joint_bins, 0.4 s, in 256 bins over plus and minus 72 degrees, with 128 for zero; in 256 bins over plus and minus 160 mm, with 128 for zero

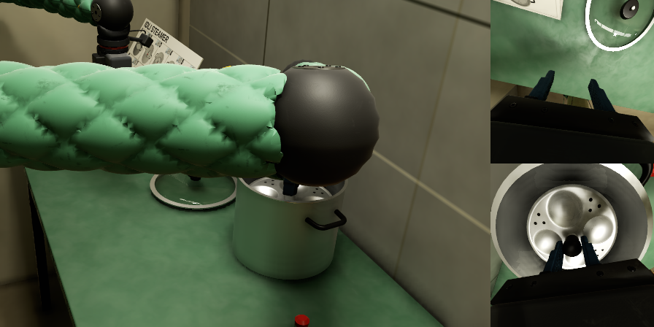R joints 100 42 -110 104 -86 75 -75, 776 -177 936, 0 0 -100, -70 -71 0, 33. L joints 81 62 -82 134 -94 93 -107, 552 236 982, 0 0 -100, 0 -100 0, 66. Torso joints 664. Base. Camera 190 -975 1485, 46 76 -46, 88 -48 7

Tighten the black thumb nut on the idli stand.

127 128 128 128 128 128 128 60 128 128 128 128 128 128 128 152 128 128 128 128
